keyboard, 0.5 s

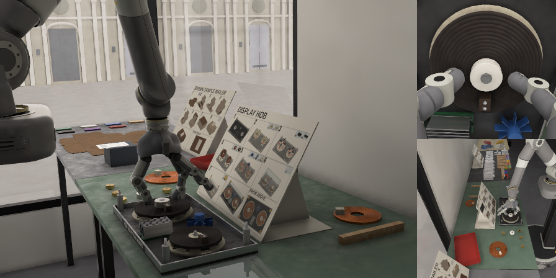R -137 379 1208, 0 100 0, 92 0 40, 51, tips 0 -38 176, 30 124 157, 0 36 178, -30 124 157. Base. Camera 1292, -1 19 98, 100 4 0

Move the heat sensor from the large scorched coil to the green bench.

> f8 x12 thumb 0 8 0 middle 0 -9 -1
